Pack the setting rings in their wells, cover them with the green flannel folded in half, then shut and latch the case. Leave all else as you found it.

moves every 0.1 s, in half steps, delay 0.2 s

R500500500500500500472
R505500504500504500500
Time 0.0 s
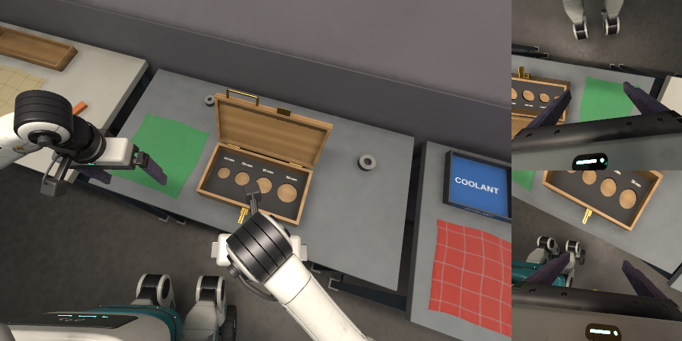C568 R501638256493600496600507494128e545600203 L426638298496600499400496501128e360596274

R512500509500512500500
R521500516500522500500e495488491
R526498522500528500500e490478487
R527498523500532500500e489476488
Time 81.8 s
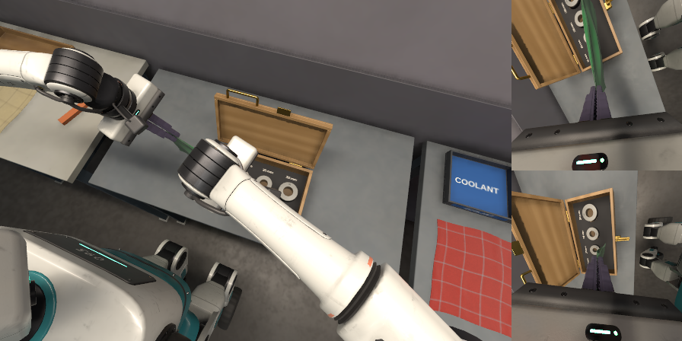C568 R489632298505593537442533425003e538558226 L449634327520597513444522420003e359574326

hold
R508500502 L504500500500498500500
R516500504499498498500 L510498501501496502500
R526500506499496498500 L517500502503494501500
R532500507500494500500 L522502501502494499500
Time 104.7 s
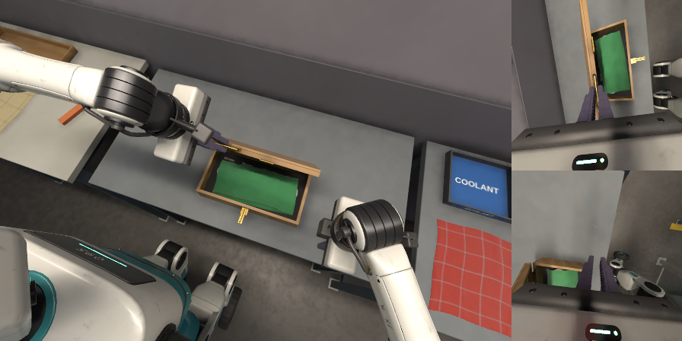C568 R540650264498600508465507407016e553593190 L482625315532593517470527409007e386568321

L493518472496498500500
L494520473
L491522473497500499500e496498500
L491524473496500500500
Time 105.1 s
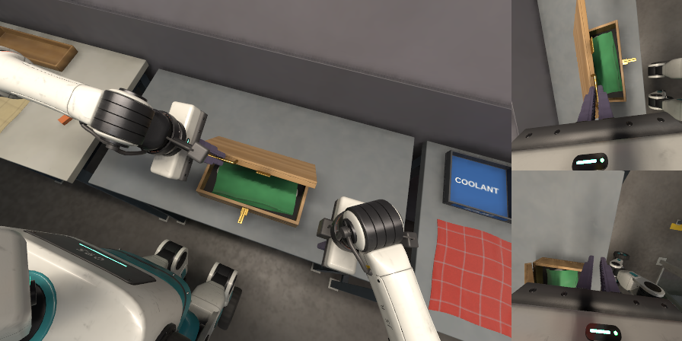C568 R540650264498600508465507407016e553593190 L480629308532594515470525408007e386569321

L492524474
L493524476496498500500
L494526478
L494526478496500500500
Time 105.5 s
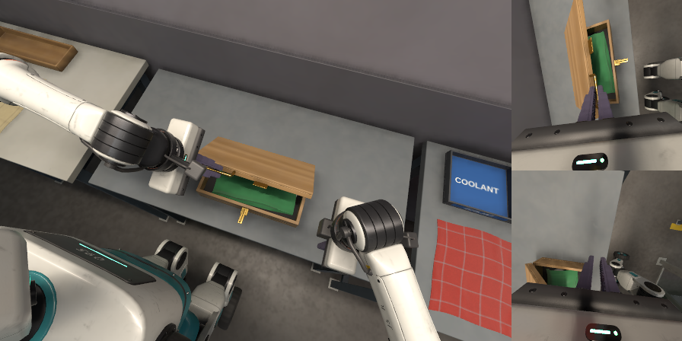C568 R540650264498600508465507407016e553593190 L478634303531594514470523408007e386569321

L495526480
L496528481497498499500
L496530481497498499500
L496530481496500500500
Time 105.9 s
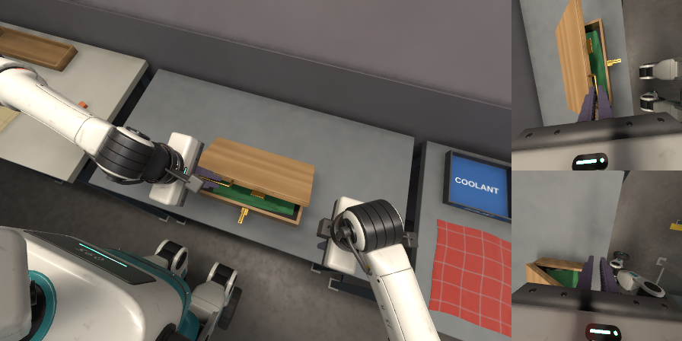C568 R540650264498600508465507407016e553593190 L476640298531595511469521407007e387571322

L497532483496500500500
L496532486
L497532488497498499500
L497532488496498500500
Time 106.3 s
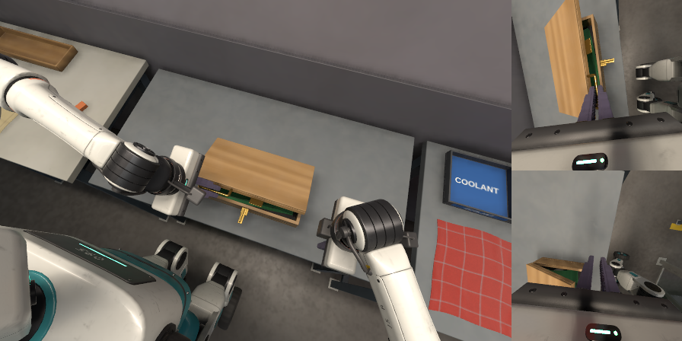C568 R540650264498600508465507407016e553593190 L475647294530595509469519407007e389573323

L498528489
L499524491
L500522493497500499500
L501520495
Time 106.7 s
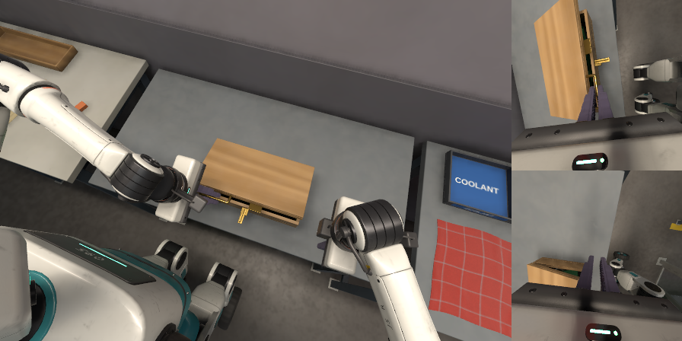C568 R540650264498600508465507407016e553593190 L474654291529595508469517406007e390576323

L502516496497498499500
L501510497
L502504499
hold
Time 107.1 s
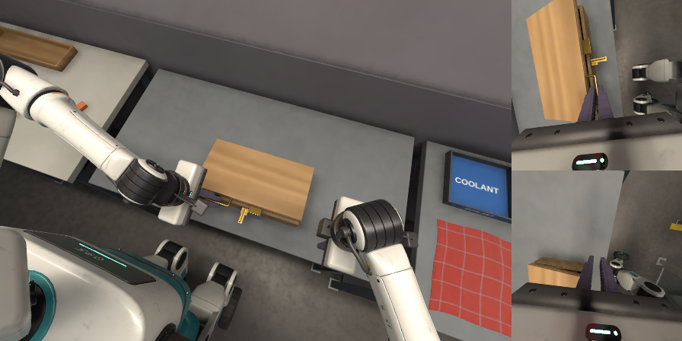C568 R540650264498600508465507407016e553593190 L474658290529596506469516406007e391578324

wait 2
L502502499
L502506499
L501510497496500498500
L501510497
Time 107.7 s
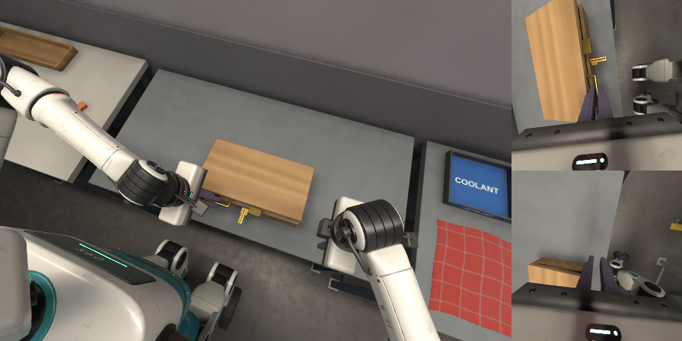C568 R540650264498600508465507407016e553593190 L474659290529596507469516406007e392579324

L501510497
L501510497500498500500
L501512497e503498498
L501512497
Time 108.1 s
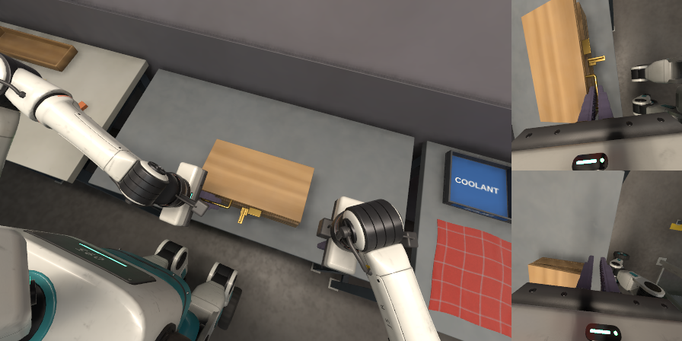C568 R540650264498600508465507407016e553593190 L474661290529595505469515406007e391580325

R500500500 L501508497
L501506497497500499500
L501508497
L501508497
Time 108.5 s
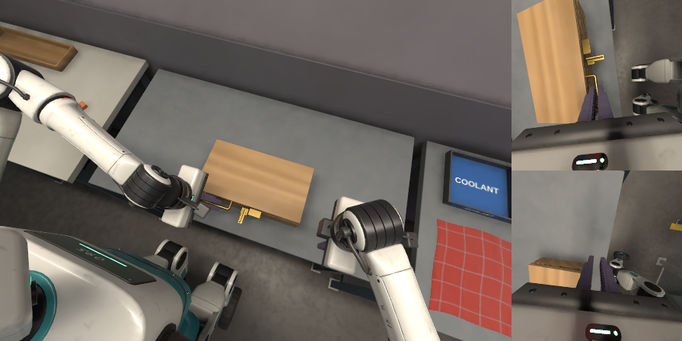C568 R540650264498600508465507407016e553593190 L473663290529596505469515406007e392581324

L499508498
L499508498
L499506498
L499508498498498501500
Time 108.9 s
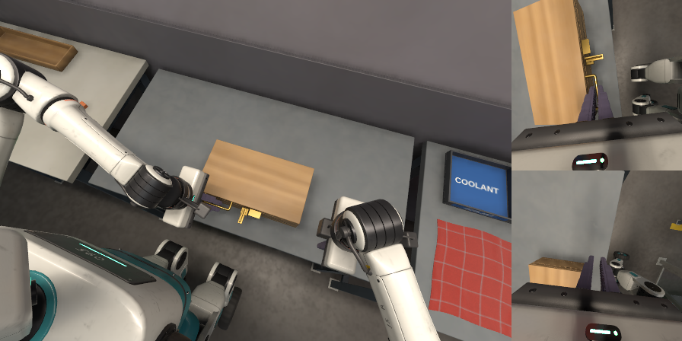C568 R540650264498600508465507407016e553593190 L473665289529596505469514406007e392582325

L499510498
L500500500500500500500
hold
hold
hold
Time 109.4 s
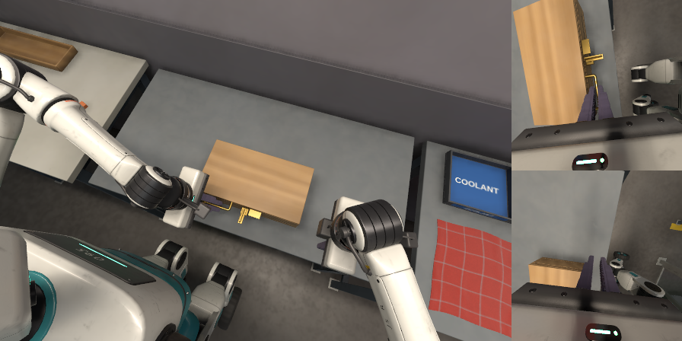C568 R540650264498600508465507407016e553593190 L473666289529595505469514406007e392582325

hold
hold
L499500498498498501514
L499500498498498501509
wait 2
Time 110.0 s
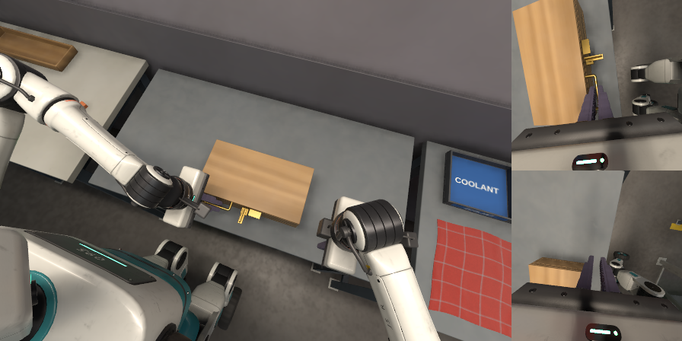C568 R540650264498600508465507407016e553593190 L473666289529596504469513406007e392582325

hold
hold
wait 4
R500500500500500500484 L496482500
L490464499
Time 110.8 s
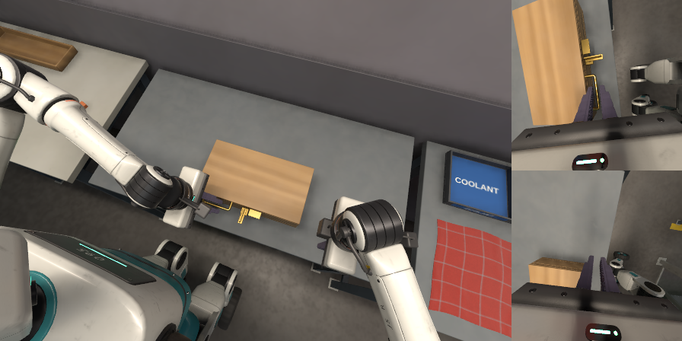C568 R540650264498600508465507407016e553593190 L473666289529596504470513406016e392582325

L481454499
L472452500
L457460509499504503500
R498500501 L445472516500506504500
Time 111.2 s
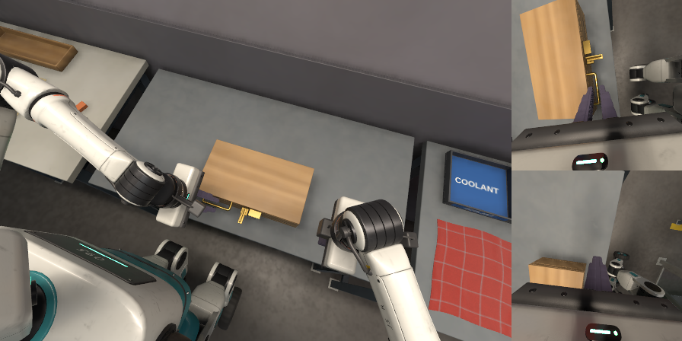C568 R540650264498600508465507407000e553593190 L471659289529596504470513406016e389579325

R484500505 L437484523501508506500
R469500506 L436490525503508505500
R453500511 L436490525502506503500
R444500514 L436486525500506504500e430496499
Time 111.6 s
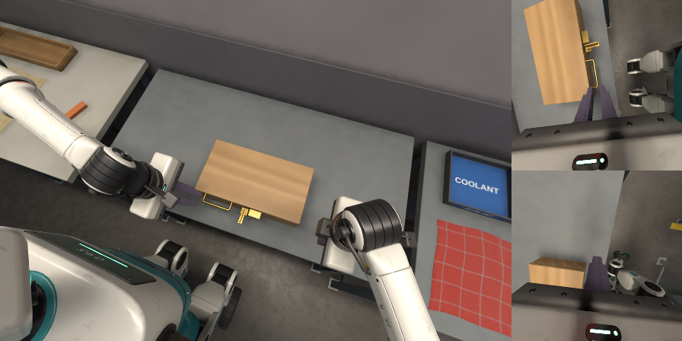C568 R539650264498600509465507407000e553593191 L460652292527596503465513407016e377576327

R437500515500502500500 L436484525501508506500
R437502515 L437486523503508505500
R439502514 L435486524503508505500
R439500514 L436484525501506506500
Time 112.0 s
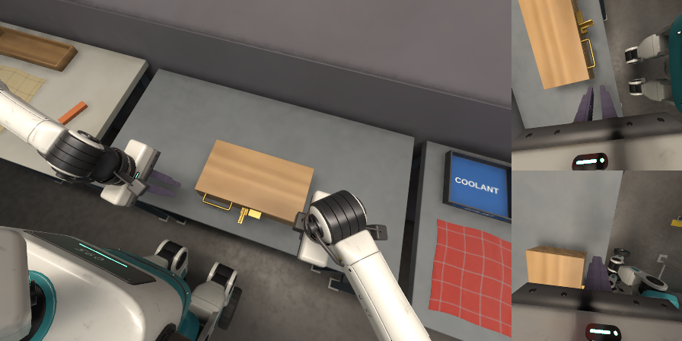C568 R527650267499600508465507407000e553585197 L446649298525597503460513409016e360576327

R438500517501500502500e490468543 L436484525501506506500
R439500519 L437484523501508506500
R438502517 L438482524501508506500
R439502519 L437482527503506505500e434508474
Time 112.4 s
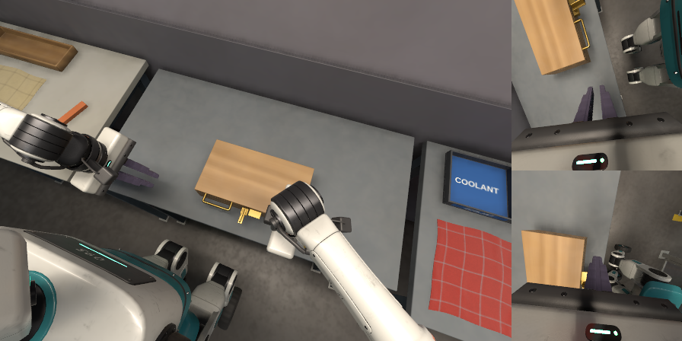C568 R513651270499600508464507407000e551576206 L431646303522598504455513412016e344579324

R438502517 L436486525503506505500
R438500517 L438490524501508506500
R437500515 L452492521
R440502516e473480553 L467494515502502503500
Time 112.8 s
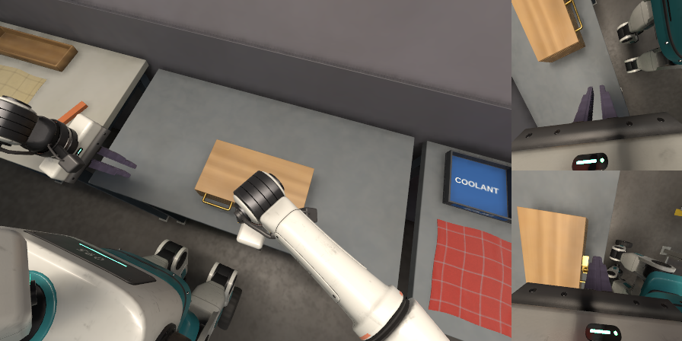C568 R500651274499600508464507407000e546567218 L417642308519598504449513415016e329582319

R446510515 L483496507501502502500
R458518515
R475522510
R490524503
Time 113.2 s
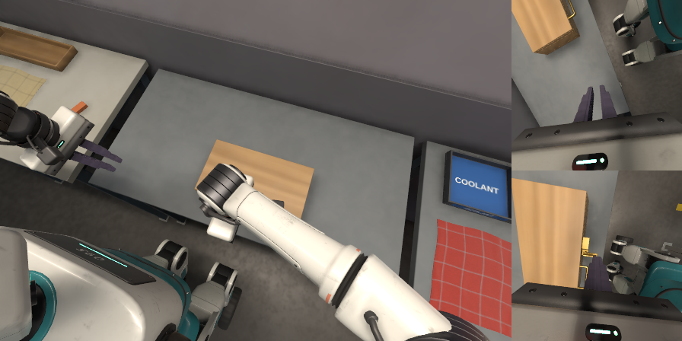C568 R487652278499600508464507407000e539561231 L410641311517598504446513417016e322585315

R497516499
hold
hold
R501500502
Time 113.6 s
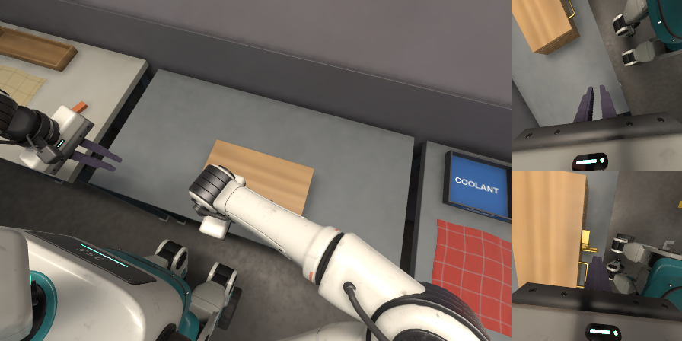C568 R483656279498600508464507407000e537561236 L410641311517599504446512417016e322585315

R501504502
R498510501
R498512501
R498512501
R500512500
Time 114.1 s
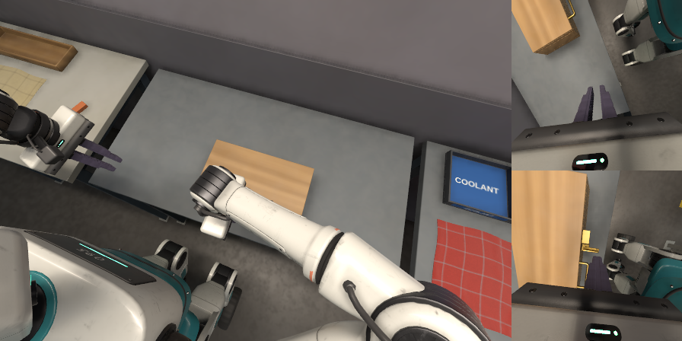C568 R483657279498600509464507407000e537561236 L410641311517599504446512417016e322585315

R499512498
R497512499
R498512501
R500510500
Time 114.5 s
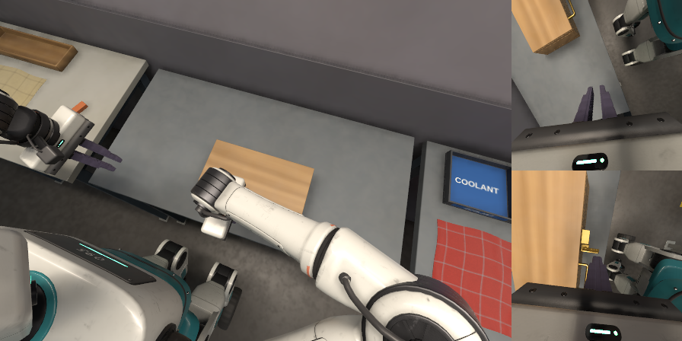C568 R483660279498600508464507407000e537562238 L410641311517599504446512417016e322585315

R500510500
R500510500
R503506498
R507504496
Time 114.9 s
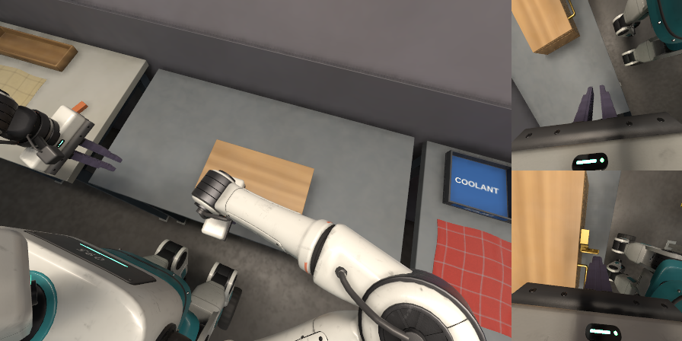C568 R483663279498600509464507407000e536563239 L410641311517599504446512417016e322585315

R509502495
R510500497
R508500498
R508500498
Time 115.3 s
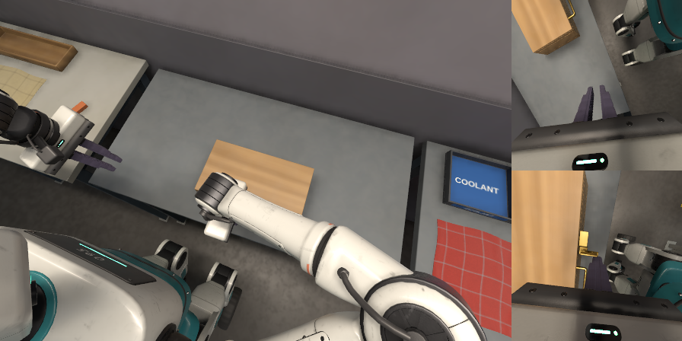C568 R484664278498600508464507407000e537563238 L410641311517599504446512417016e322585315

R510500497
R510500497
R511500498
R509500499
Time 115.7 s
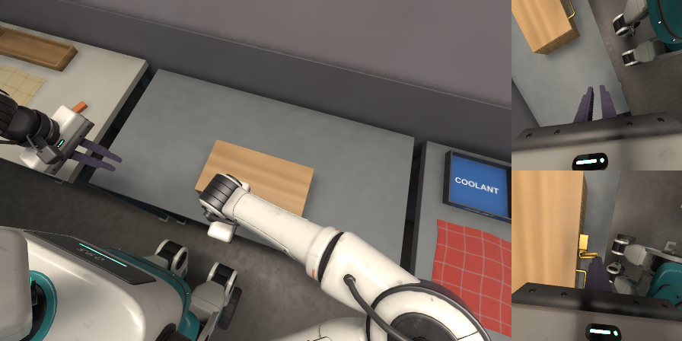C568 R486664278498600509464507407000e538564236 L410641311517599504446512417016e322585315

R509500499
R510500501500500500500
R510500501
R511500503
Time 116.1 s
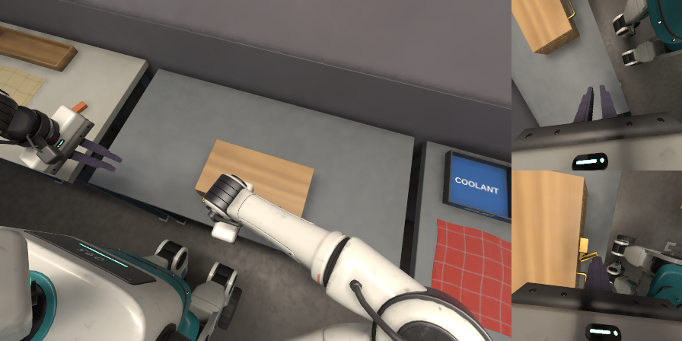C568 R488664278498600509464507407000e540564235 L410641311517599504446512417016e322585315

R511498503
R510498506e509510495
R510500506
R510502506
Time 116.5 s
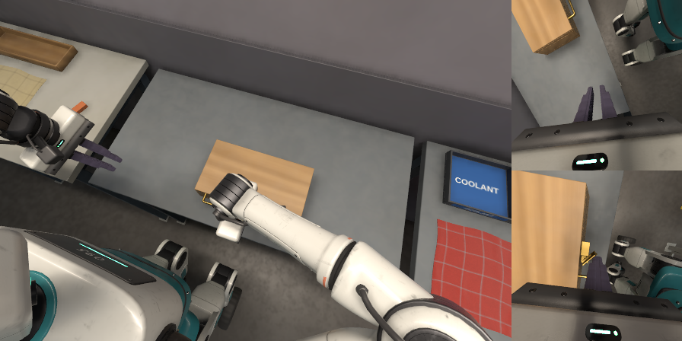C568 R490664278498600509464507407000e541565233 L410641311517599504446512417016e322585315

R507502505
R507502505
R506502506
R506500506
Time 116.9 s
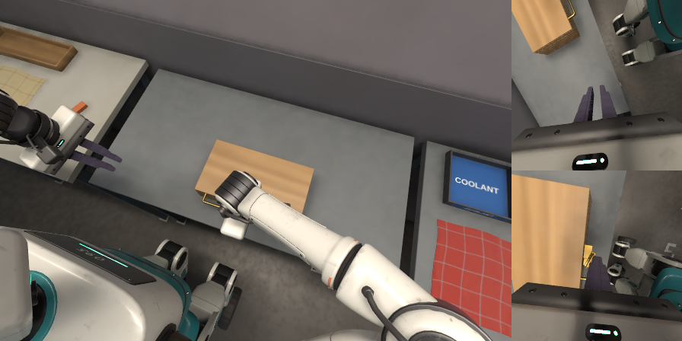C568 R492664279498600509464507407000e542567232 L410641311517599504446512417016e322585315

R506500506
R504500507
R503500505
R502500503
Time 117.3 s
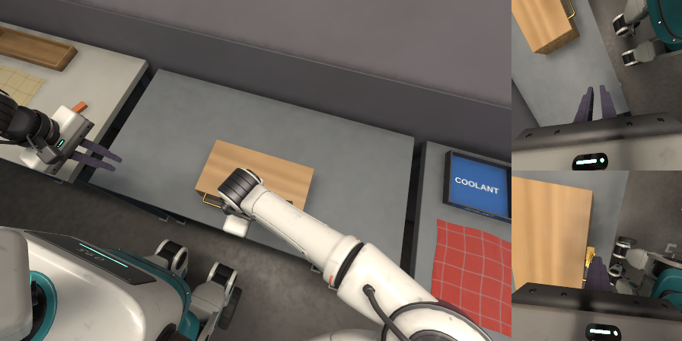C568 R493664281498600509464507407000e542567232 L410641311517599504446512417016e322585315

hold
hold
R499498498 L500500500
R499496494
R497488490
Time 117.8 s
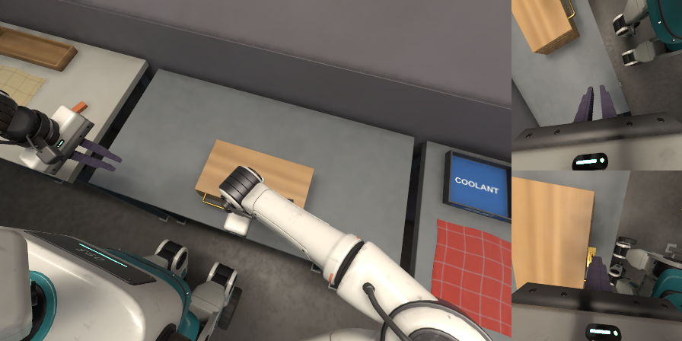C568 R493664281498600508464507407000e542567233 L410641311517599504446512417016e322585315

R495478487
R499464487
R504454486
R513452486
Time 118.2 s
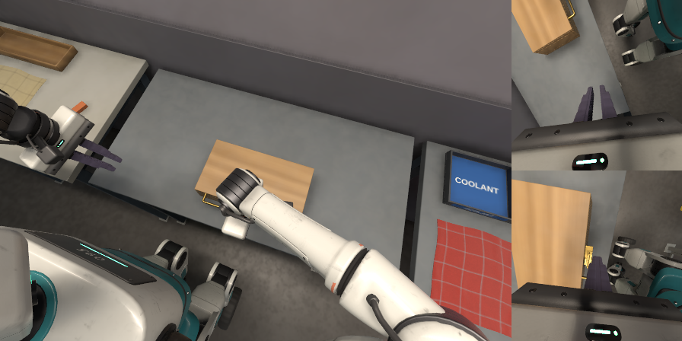C568 R493660279498600509464508407000e542566231 L410641311517599504446512417016e322585315

R519458485
R513474490
hold
hold
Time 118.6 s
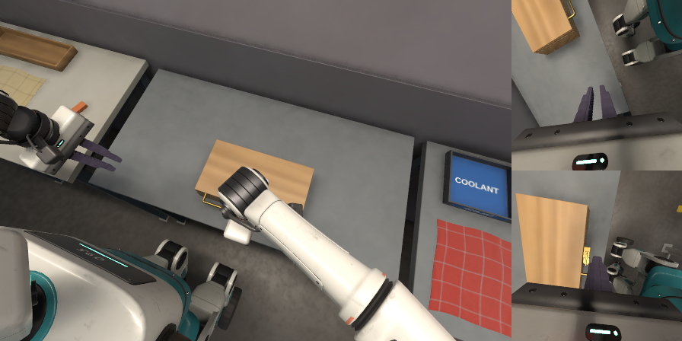C568 R496650276498600509464508407000e544564222 L410641311517599504446512417016e322585315

hold
R516496495500500500540 L500500500500500500540
R531492489500500500540 L500500500500500500540
R542490485500500500540 L500500500500500500540
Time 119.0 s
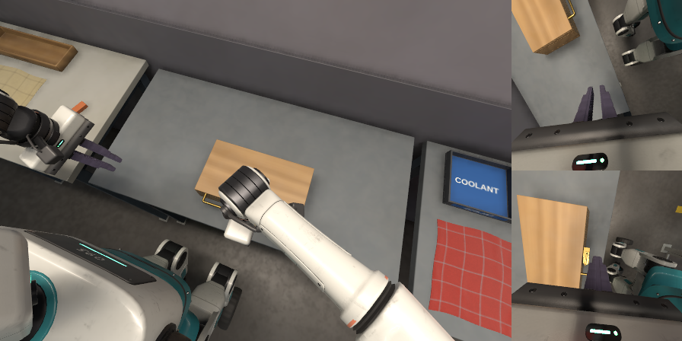C568 R496650276498600509464507407000e544564221 L410641311517599504446512417016e322585315

R551488480500500500540e522534450 L500500500500500500540
R556486477500500500540 L500500500500500500540
R559484475499500498540 L502500499501500502540
R559484475499500498540 L500500500501500502540
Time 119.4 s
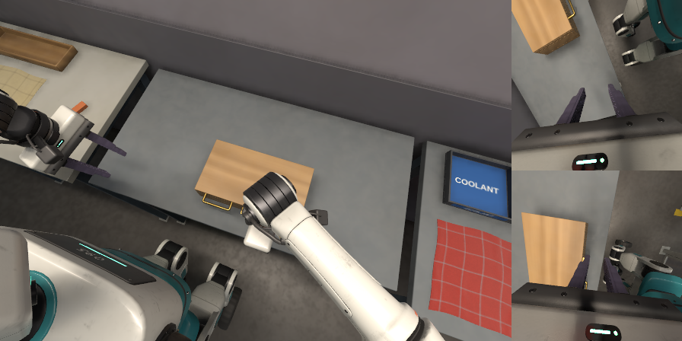C568 R506647272497600509464507407045e548569212 L409641312517598504446512417056e322585315

R556486477499500498540 L500500500500500500540
R556486477499500498535 L500500500500500500540
R559484478 L500500500500500500532
R559486475
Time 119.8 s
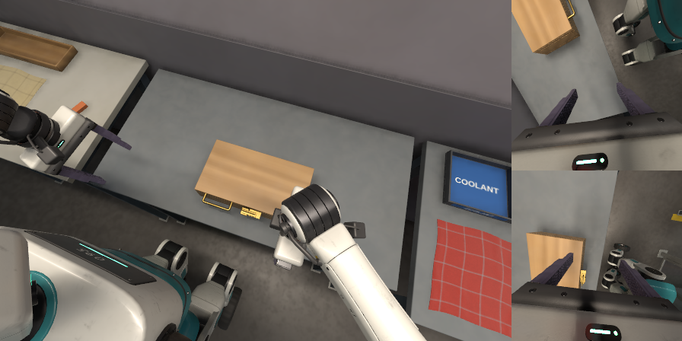C568 R519644267497600509465508407123e551578200 L410641311516599504446512417096e322585315

R556486477
R546490483
R531492489
R516496495
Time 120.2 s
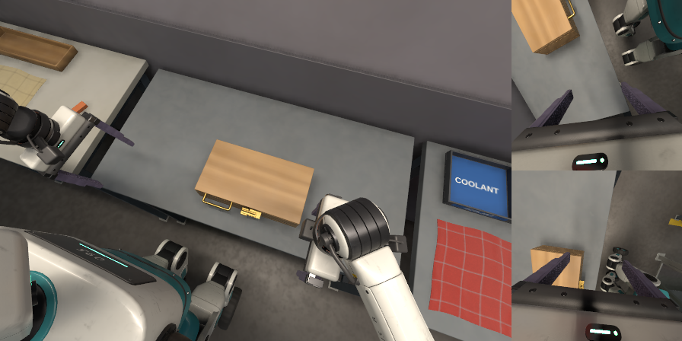C568 R531641262497600509465508407128e552588191 L410641311516599504446512417128e322585315

hold
hold
hold
hold
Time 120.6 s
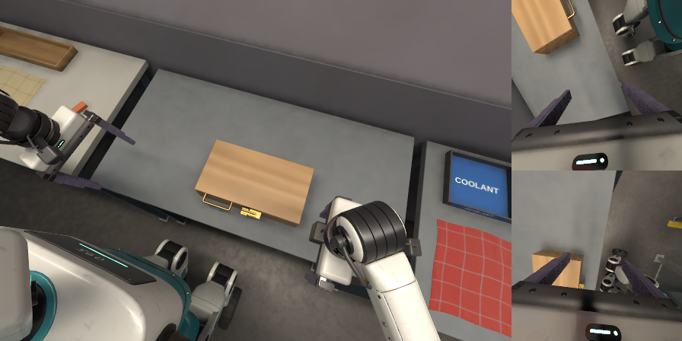C568 R534640261498600509465507407128e552590190 L410641311516599504446512417128e322585315

hold
hold
hold
hold
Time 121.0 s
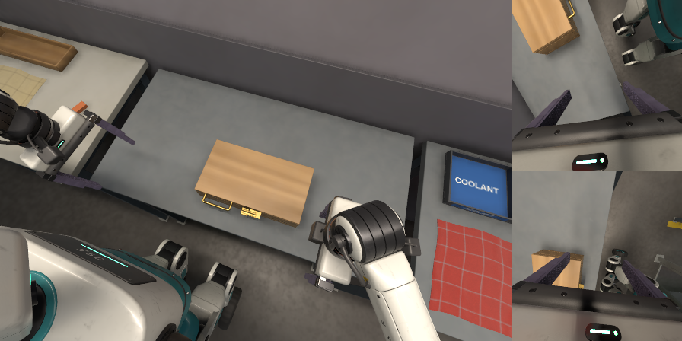C568 R534640261498600509465507407128e552590190 L410641311516599504446512417128e322585315

hold
hold
hold
hold
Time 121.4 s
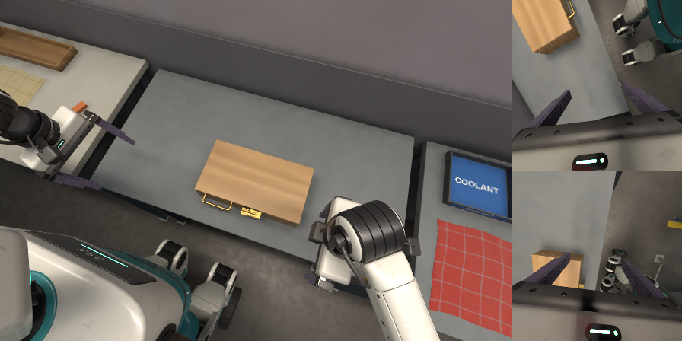C568 R534640261498600509465507407128e552590190 L410641311516599504446512417128e322585315

done
